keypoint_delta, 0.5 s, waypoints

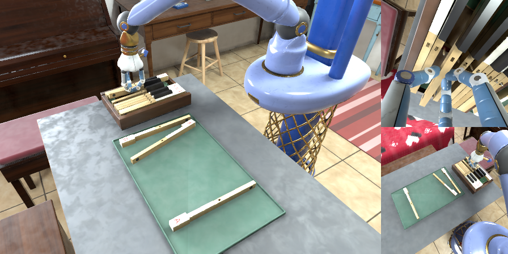R -229 601 932, -9 100 -4, 53 1 -85, 6, tips 0 -16 146, 6 6 143, -4 6 144. Base. Camera 675, 0 65 76, 100 0 0

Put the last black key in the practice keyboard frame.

R500500500494499510506499490t500493499i507503501m493504501 B500500500
